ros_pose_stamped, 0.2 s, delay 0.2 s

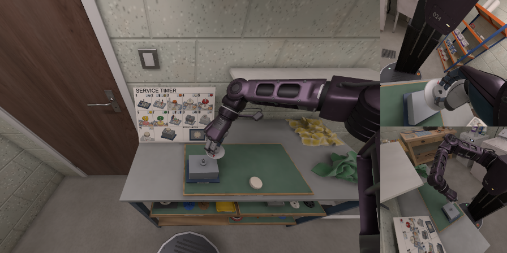R 413 -6 207, 0 -1 -100, -84 55 -1, 24, tips 12 22 105, 20 60 105, 5 58 105, -8 36 47, -18 35 43. Base. Camera 131 18 574, 70 17 -70, 23 -97 0
pose: {position: {x: 0.4135, y: -0.0063, z: 0.2068}, orientation: {x: 0.477, y: -0.879, z: 0.004, w: 0.000}}
gripper: {position: 0.0244}
thumb: {thumb_x: 0.0121, thumb_y: 0.0220, thumb_z: 0.1045}
index: {index_x: 0.0197, index_y: 0.0596, index_z: 0.1053}
middle: {middle_x: 0.0048, middle_y: 0.0583, middle_z: 0.1051}
ring: {ring_x: -0.0082, ring_y: 0.0358, ring_z: 0.0467}
little: {little_x: -0.0181, little_y: 0.0348, little_z: 0.0428}
base: {forward: 0.0000, left: 0.0000, turn_left: 0.000}

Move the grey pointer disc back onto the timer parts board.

pose: {position: {x: 0.4144, y: -0.0535, z: 0.1691}, orientation: {x: 0.284, y: -0.959, z: 0.000, w: 0.001}}
gripper: {position: 0.0095}
thumb: {thumb_x: 0.0142, thumb_y: 0.0449, thumb_z: 0.0966}
index: {index_x: 0.0179, index_y: 0.0464, index_z: 0.1010}
middle: {middle_x: 0.0048, middle_y: 0.0471, middle_z: 0.1010}
ring: {ring_x: -0.0082, ring_y: 0.0360, ring_z: 0.0464}
little: {little_x: -0.0176, little_y: 0.0341, little_z: 0.0435}
